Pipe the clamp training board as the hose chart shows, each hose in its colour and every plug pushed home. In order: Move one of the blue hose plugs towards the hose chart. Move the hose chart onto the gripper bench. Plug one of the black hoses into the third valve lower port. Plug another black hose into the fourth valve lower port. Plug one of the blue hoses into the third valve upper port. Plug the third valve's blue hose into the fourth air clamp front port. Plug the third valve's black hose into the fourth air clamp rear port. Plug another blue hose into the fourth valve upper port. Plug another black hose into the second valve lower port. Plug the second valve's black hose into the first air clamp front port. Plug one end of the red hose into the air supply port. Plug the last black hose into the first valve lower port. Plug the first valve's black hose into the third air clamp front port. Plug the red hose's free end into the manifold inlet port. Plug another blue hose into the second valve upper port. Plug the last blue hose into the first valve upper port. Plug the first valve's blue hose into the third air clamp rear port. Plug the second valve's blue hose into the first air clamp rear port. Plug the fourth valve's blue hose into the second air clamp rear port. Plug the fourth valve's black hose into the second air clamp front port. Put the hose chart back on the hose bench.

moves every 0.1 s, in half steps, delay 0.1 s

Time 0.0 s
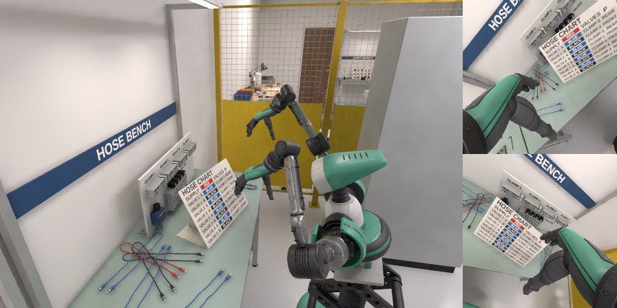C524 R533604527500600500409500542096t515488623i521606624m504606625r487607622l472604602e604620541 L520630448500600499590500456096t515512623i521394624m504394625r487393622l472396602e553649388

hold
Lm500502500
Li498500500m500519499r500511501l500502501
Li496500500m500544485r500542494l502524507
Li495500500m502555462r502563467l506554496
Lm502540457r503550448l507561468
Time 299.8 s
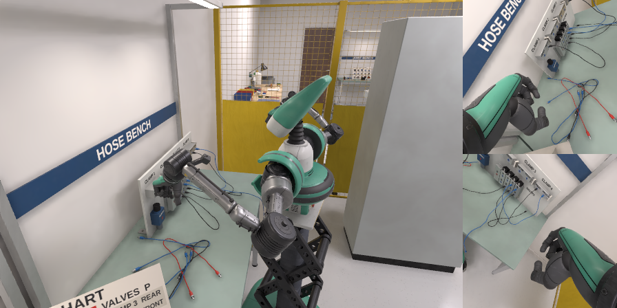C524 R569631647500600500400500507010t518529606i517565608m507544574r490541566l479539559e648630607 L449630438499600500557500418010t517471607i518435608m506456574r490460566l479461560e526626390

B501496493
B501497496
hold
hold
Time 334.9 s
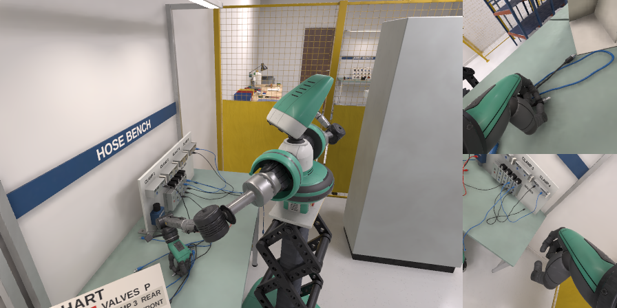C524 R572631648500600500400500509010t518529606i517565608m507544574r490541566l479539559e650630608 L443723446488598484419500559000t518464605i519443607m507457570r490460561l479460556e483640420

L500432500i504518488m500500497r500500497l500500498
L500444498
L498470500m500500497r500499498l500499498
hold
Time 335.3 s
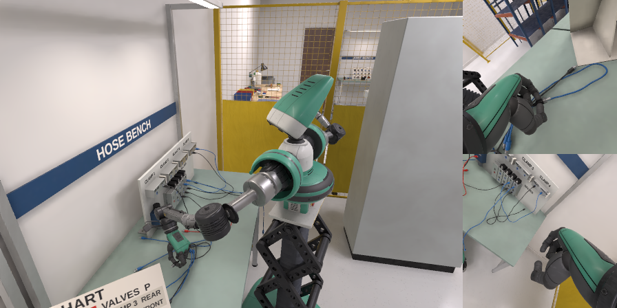C524 R572631648500600500400500509010t518529606i517565608m507544574r490541566l479539559e650630608 L443711446488598484419499559000t517464606i519443607m507457566r490460559l479460553e484636417

L500500500
Lm500499498r499499499l500499499
hold
hold
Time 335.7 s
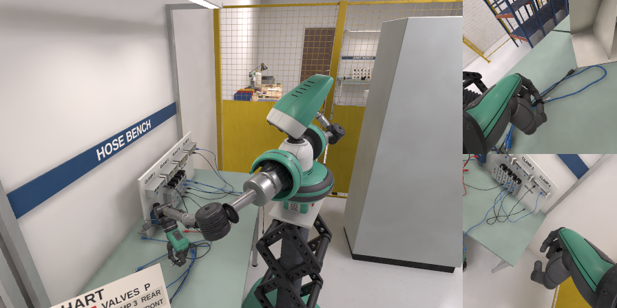C524 R572631648500600500400500509010t518529606i517565608m507544574r490541566l479539559e650630608 L443711446488598484419500559000t517464606i519443607m507456563r490459557l478459552e484637417

Lm500499500r500499499
hold
L500498500
L501490502503496505500
L503476505510492511500
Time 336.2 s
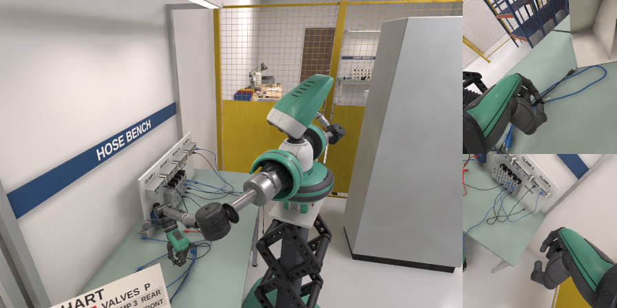C524 R572631648500600500400500509010t518529606i517565608m507544574r490541566l479539559e650630608 L443711446488598484419500559000t517464606i519443607m507455563r490458556l478458551e484636417

L504462509516488517500
L503450511519484521500
L505434514524480527500
L509420515528480530500
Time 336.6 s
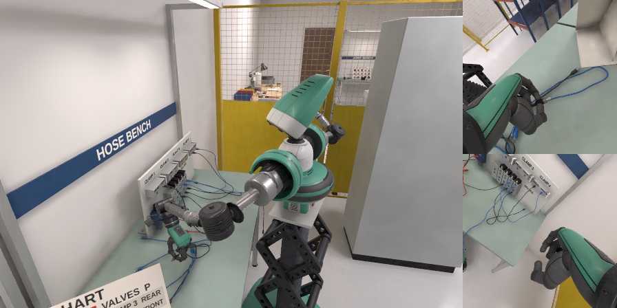C524 R572631648500600500400500509010t518529606i517565608m507544574r490541566l479539559e650630608 L443703448476597493415483550000t517464606i519443607m507455563r490458556l478458551e490629409

L510412517528482528500
L512410518525486525500
L512410519521492522500
L511414521520496519500
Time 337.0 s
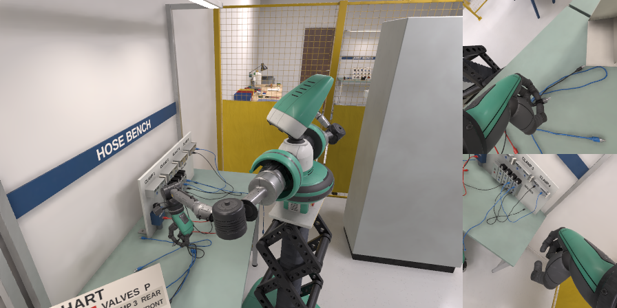C524 R572631648500600500400500509010t518529606i517565608m507544574r490541566l479539559e650630608 L445685452457590507416458535000t517464606i519443607m507455563r490458556l478458551e501621401

L509414521518500517500
L509412521517504515500e531492483
L509412523515506512500
L508412525515506512500
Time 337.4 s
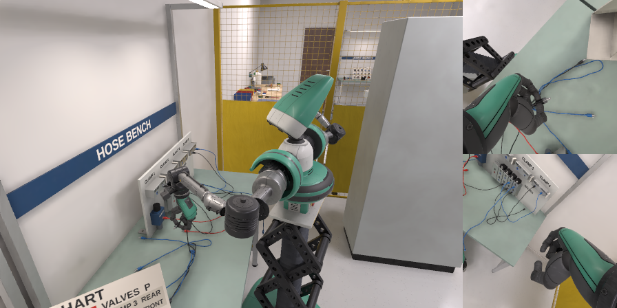C524 R572631648500600500400500509010t518529606i517565608m507544574r490541566l479539559e650630608 L447667457447583518422444529000t517464606i519443607m507455563r490458556l478458551e507618398

L508412525515508512500
L508410525515510512500
L508410527515510514500
L506412526514508516500
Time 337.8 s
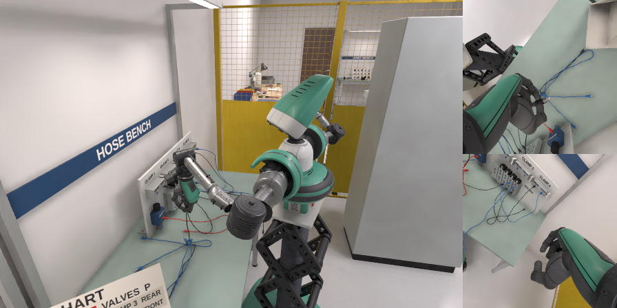C524 R572631648500600500400500509010t518529606i517565608m507544574r490541566l479539559e650630608 L448648462441575530429434527000t517463606i519443607m507455563r490458556l478458551e509617397

L506414526514508518500
L506416524513508520500
L507416522515508522500
L505414522515508522500
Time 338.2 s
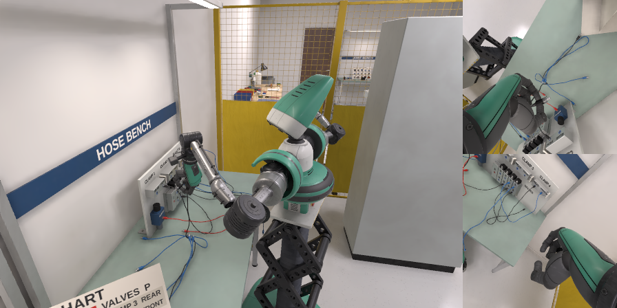C524 R572631648500600500400500509010t518529606i517565608m507544574r490541566l479539559e650630608 L449630468434564540440423524000t517463606i519443607m507455563r490458556l478458551e507618398

L504412517514508524500
L502410515514506526500
L505410514515506529500
L507410514517506529500
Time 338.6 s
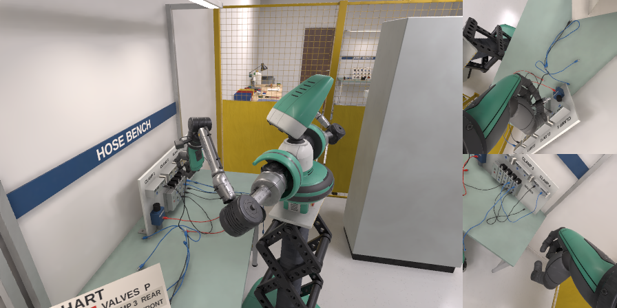C524 R572631648500600500400500509010t518529606i517565608m507544574r490541566l479539559e650630608 L450612472426547549456412518000t517464606i519443607m507455563r490458556l478458551e504618400

L507412512517506531500
L505414512519506532500
L505414512521504532500
L504412509520504534500
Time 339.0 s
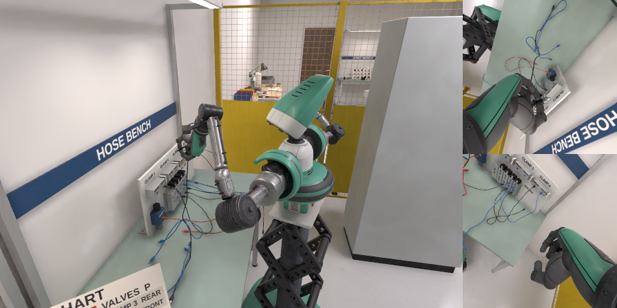C524 R572631648500600500400500509010t518529606i517565608m507544574r490541566l479539559e650630608 L451593474421524557477403508000t517464606i519443607m507455563r490458556l478458551e502617401

L506412510520504534500
L508412510523504533500
L506412510525504533500
L504412507527504534500
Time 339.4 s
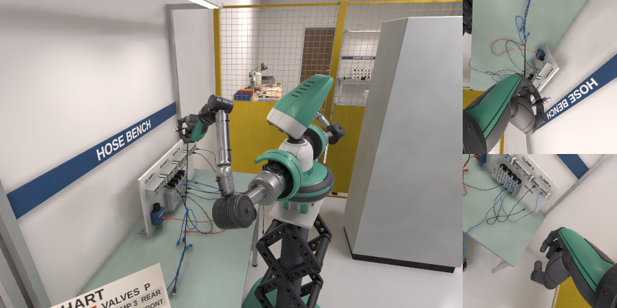C524 R572631648500600500400500509010t518529606i517565608m507544574r490541566l479539559e650630608 L452574477420496560499400493000t517464606i519443607m507455563r490458556l478458551e499616402

L505414505527504534500
L505416503527504532500
L505414503529506532500
L505414503531508533500
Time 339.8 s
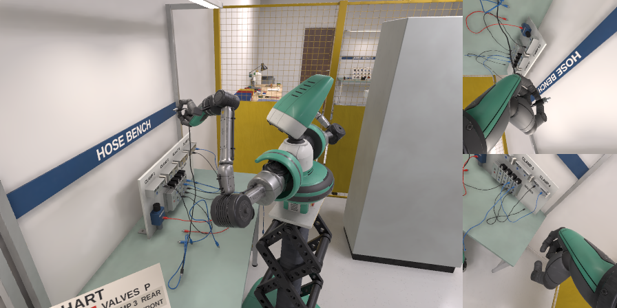C524 R572631648500600500400500509010t518529606i517565608m507544574r490541566l479539559e650630608 L453556478426468559521406475000t517464606i519443607m507455563r490458556l478458551e499616403

L505414503531510531500
L506418501532510529500
L504424501530510526500
L502434500527510523500
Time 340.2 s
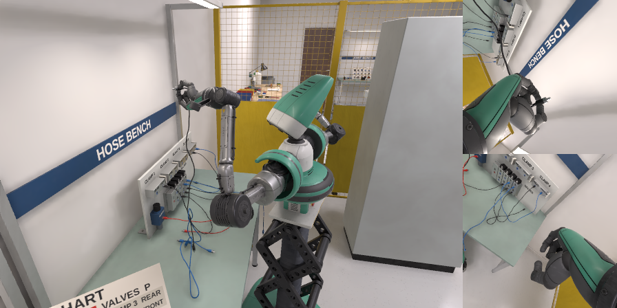C524 R572631648500600500400500509010t518529606i517565608m507544574r490541566l479539559e650630608 L454538478439441553537420453000t517464606i519443607m507455563r490458556l478458551e498616403

L502450500520508518500
L502464500514506512500
L500480500509504506500
hold
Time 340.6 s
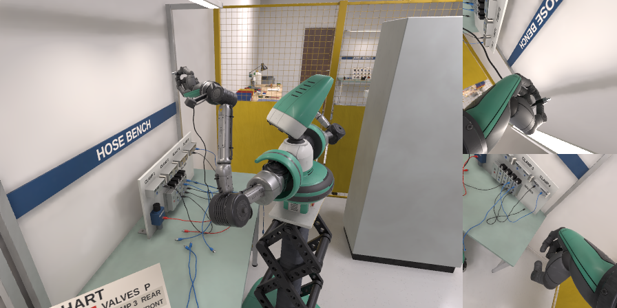C524 R572631648500600500400500509010t518529606i517565608m507544574r490541566l479539559e650630608 L455527478449428547543431442000t517464606i519443607m507455563r490458556l478458551e497616404

hold
hold
hold
hold
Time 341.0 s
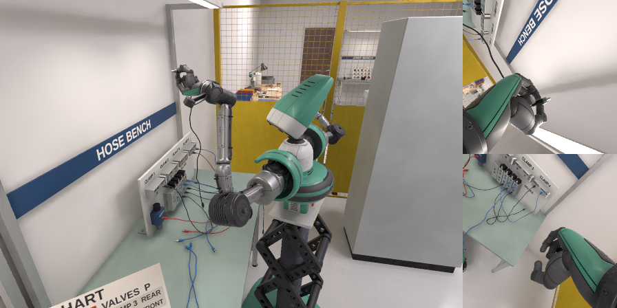C524 R572631648500600500400500509010t518529606i517565608m507544574r490541566l479539559e650630608 L455527478450427547543432441000t517464606i519443607m507455563r490458556l478458551e498616404

hold
L500500500
hold
hold
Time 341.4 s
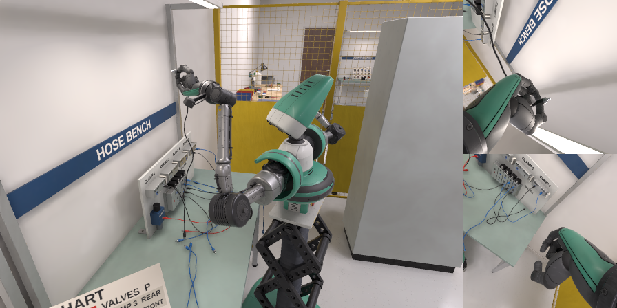C524 R572631648500600500400500509010t518529606i517565608m507544574r490541566l479539559e650630608 L455527478450427547543432441000t517464606i519443607m507455563r490458556l478458551e498616404

hold
L501500502
L506502510498504500500
L513506520494508499500
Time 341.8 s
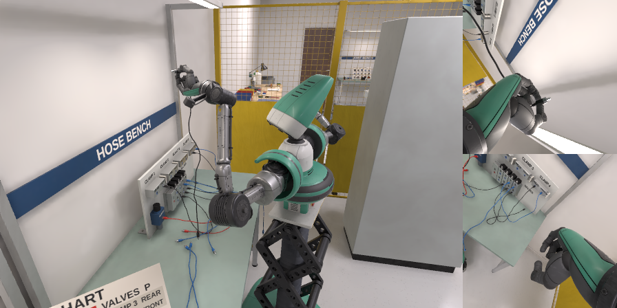C524 R572631648500600500400500509010t518529606i517565608m507544574r490541566l479539559e650630608 L455527478450428547543432441000t517464606i519443607m507455563r490458556l478458551e497616404

L521512532493512496500
L528516544491514496500
L535522558487518495500
L540526568485522494500
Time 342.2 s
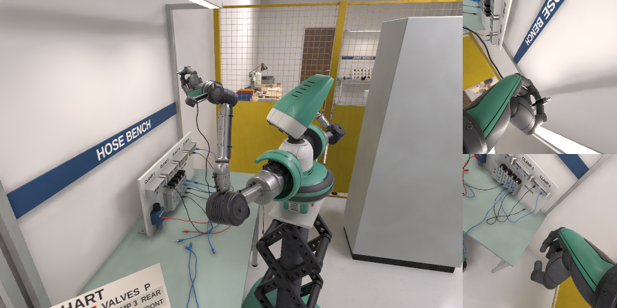C524 R572631648500600500400500509010t518529606i517565608m507544574r490541566l479539559e650630608 L460530486452432555536427441000t517464606i519443607m507455563r490458556l478458551e493615407

L540530568483524494500
L541532566483524494500
L539534566481524493500
L535536565479522493500e470486536
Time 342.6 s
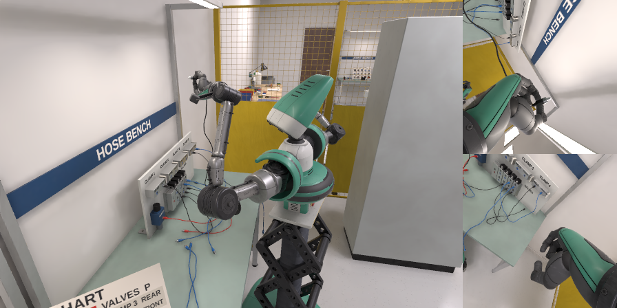C524 R572631648500600500400500509010t518529606i517565608m507544574r490541566l479539559e650630608 L469537500460441570523419445000t517464606i519443607m507455563r490458556l478458551e486614414

L531544566477520492500
L529548563477520492500
L527554563478518490500
L524558560476518490500
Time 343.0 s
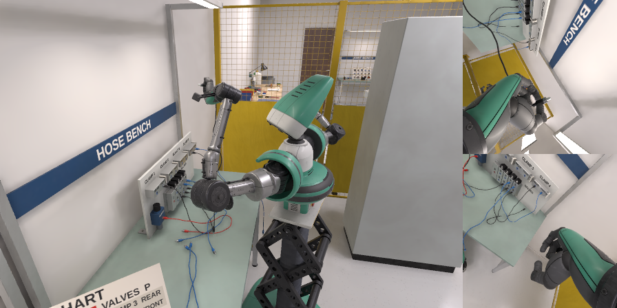C524 R572631648500600500400500509010t518529606i517565608m507544574r490541566l479539559e650630608 L475547514468455583511411456000t517464606i519443607m507455563r490458556l478458551e481612421

L520562559475516492500
L516564558473514491500
L512566557473512491500
L509568554473510491500
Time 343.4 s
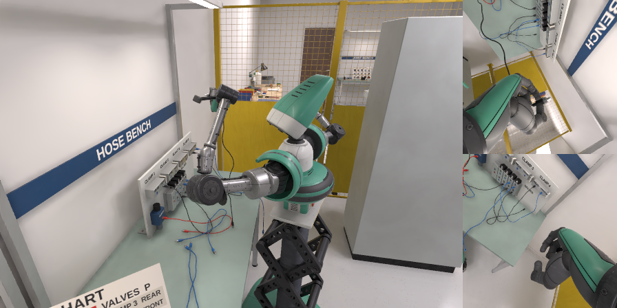C524 R572631648500600500400500509010t518529606i517565608m507544574r490541566l479539559e650630608 L480560526475473593501404472000t517463606i519443607m507455563r490458556l478458551e476612428

L506570551473508491500e484498531
L503572546471506491500e486494531
L499572543471506493500
L498574539473504493500
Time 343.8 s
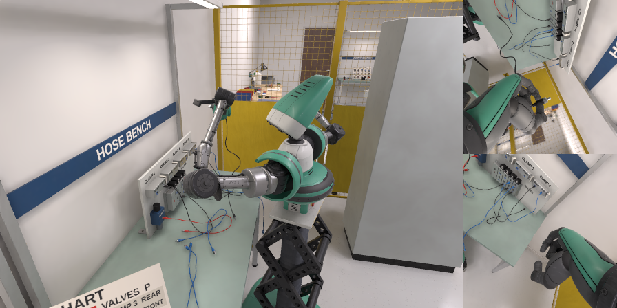C524 R572631648499600500400500509010t518529606i517565608m507544574r490541566l479539559e650630608 L481576537479493597494401491000t517463606i519443607m507455563r490458556l478458551e473611435

L495580536472502495500
L494580533474502496500
L489582528474500497500
L483584525474498497500
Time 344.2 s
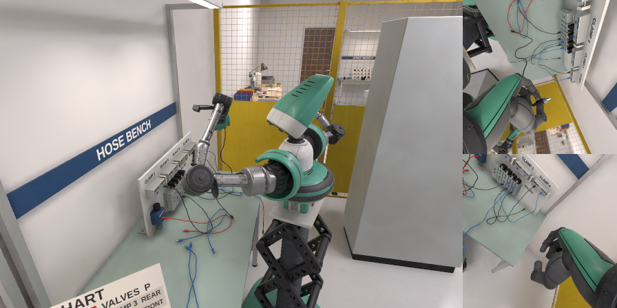C524 R572631649500600500400500509010t518529606i517565608m507544574r490541566l479539559e650630608 L480592544481511597491401510000t517463606i519443608m507455563r490458556l478458551e470613441

L482584522474498497500e491512518
L481584524476498498500e493510521
L482582520478498498500e493514519
L485582519478498498500e493514519
